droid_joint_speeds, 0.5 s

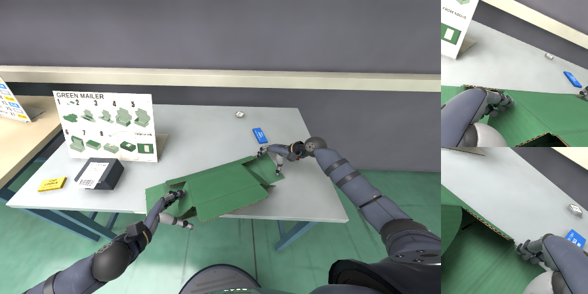R joints 14 46 -17 91 72 -57 -15, 524 -297 17, -6 25 -97, 90 44 6, 96, tips 15 -13 122, 21 106 124, 4 106 125, -13 107 121, -28 103 103. L joints 2 56 -54 135 -13 -34 123, 354 62 86, 13 -84 -53, -98 -17 4, 96, tips 15 12 123, 21 -106 124, 5 -108 125, -12 -107 122, -28 -105 102. Torso joints 693. Base. Head -10 48. Camera 123 -11 624, 66 -12 -74, -17 -98 0

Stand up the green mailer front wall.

[0.00, 0.00, 0.00, 0.00, 0.00, 0.00, 0.00, 0.07, 0.000, -0.001, -0.002, 0.000, 0.000, 0.000, 0.000, 0.000, 0.000, 0.000, 0.000, 0.000, 0.000, 0.000, 0.000, 0.00, 0.00, 0.00, 0.00, 0.00, 0.01, 0.00, 0.00, 0.000, 0.000, 0.000, 0.000, 0.000, 0.000, -0.004, 0.001, -0.001, 0.000, 0.000, 0.000, 0.000, 0.000, 0.000, 0.000, 0.000, 0.000, 0.000, 0.00, 0.00]
